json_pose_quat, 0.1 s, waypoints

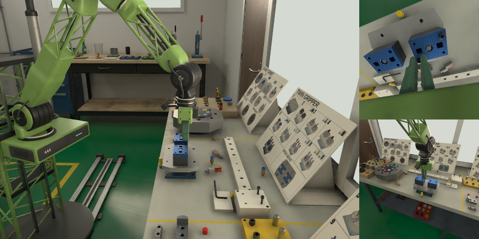R 833 -14 107, 0 -1 -100, -29 96 -1, 9. Camera 1154 -875 535, -35 87 -35, 93 37 0
{"arm": {"position": [0.833, -0.014, 0.107], "rotation": [0.000, -0.149, 0.989, -0.003], "gripper": 0.009}}

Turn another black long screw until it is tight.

{"arm": {"position": [0.833, -0.015, 0.109], "rotation": [0.000, -0.258, 0.966, 0.001], "gripper": 0.024}}
